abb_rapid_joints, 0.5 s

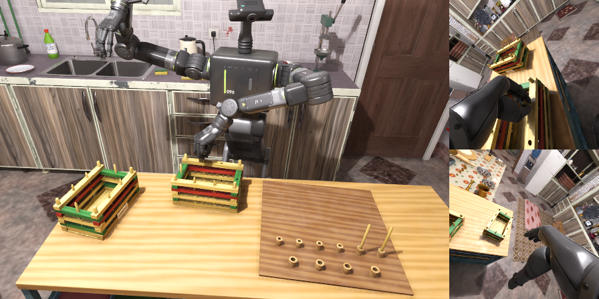R joints 147 76 -86 102 -85 114 -148, 310 -428 503, 0 0 -100, 99 -14 0, 96, tips 15 -12 123, 21 106 124, 4 106 125, -13 107 122, -28 104 102. L joints 105 20 -112 113 63 -40 52, 389 -69 142, 3 -1 -100, -53 85 -3, 0, tips 15 -37 124, 24 -54 125, 6 -51 125, -10 -41 64, -22 -39 58. Torso joints 351. Base. Camera 1331 257 806, -82 -21 -54, -26 97 2
T_ROB_R: MoveAbsJ [146.6,76.3,-85.7,101.5,-85.0,113.7,-147.9], vmax, fine, tool0;
T_ROB_R: g_MoveTo 96.0;
T_ROB_R: Set_thumb [15.0,-12.0,123.1];
T_ROB_R: Set_index [21.1,105.7,124.2];
T_ROB_R: Set_middle [4.0,106.2,125.3];
T_ROB_R: Set_ring [-12.5,106.7,121.6];
T_ROB_R: Set_little [-28.1,104.4,102.2];
T_ROB_L: MoveAbsJ [104.6,19.5,-112.1,113.3,63.3,-40.3,51.5], vmax, fine, tool0;
T_ROB_L: g_MoveTo 0.4;
T_ROB_L: Set_thumb [15.3,-37.4,123.9];
T_ROB_L: Set_index [24.0,-54.3,125.0];
T_ROB_L: Set_middle [6.2,-51.2,125.1];
T_ROB_L: Set_ring [-9.5,-40.5,64.2];
T_ROB_L: Set_little [-21.6,-39.1,58.1];
Set_torso [350.9];
Set_base [0.0,0.0,0.0];

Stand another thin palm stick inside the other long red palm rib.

T_ROB_R: Set_thumb [14.9,-11.9,123.1];
T_ROB_L: MoveAbsJ [102.6,19.3,-112.5,113.0,60.4,-40.3,52.8], vmax, fine, tool0;
T_ROB_L: g_MoveTo 0.0;
T_ROB_L: Set_thumb [15.3,-38.4,123.6];
T_ROB_L: Set_index [23.8,-53.6,124.8];
T_ROB_L: Set_middle [6.2,-50.8,125.7];
T_ROB_L: Set_ring [-9.5,-40.6,64.1];
T_ROB_L: Set_little [-21.4,-39.1,58.1];
Set_base [0.1,0.0,0.0];
